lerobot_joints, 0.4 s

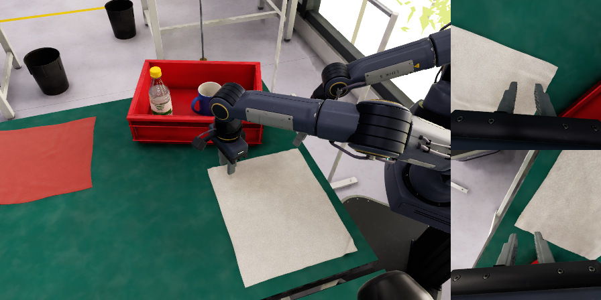R joints -78 70 -52 81 -141 -50 31, 438 184 60, 22 10 -97, 13 98 13, 28. L joints 31 47 33 62 135 -77 63, 578 387 77, 0 0 -100, 87 -50 0, 28. Torso joints 478. Camera 323 910 791, 30 -60 -75, -89 -46 1
{"right_j1.pos": -78.0, "right_j2.pos": 70.3, "right_j3.pos": -51.9, "right_j4.pos": 81.4, "right_j5.pos": -140.7, "right_j6.pos": -50.2, "right_j7.pos": 30.7, "right_grip.pos": 25, "left_j1.pos": 31.3, "left_j2.pos": 47.2, "left_j3.pos": 33.0, "left_j4.pos": 62.1, "left_j5.pos": 135.2, "left_j6.pos": -77.1, "left_j7.pos": 63.2, "left_grip.pos": 26, "t1.pos": 478.5}

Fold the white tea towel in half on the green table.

{"right_j1.pos": -75.7, "right_j2.pos": 72.8, "right_j3.pos": -51.4, "right_j4.pos": 75.7, "right_j5.pos": -143.8, "right_j6.pos": -56.5, "right_j7.pos": 28.6, "right_grip.pos": 25, "left_j1.pos": 25.8, "left_j2.pos": 53.8, "left_j3.pos": 29.4, "left_j4.pos": 51.3, "left_j5.pos": 135.4, "left_j6.pos": -79.2, "left_j7.pos": 77.0, "left_grip.pos": 26, "t1.pos": 478.5}
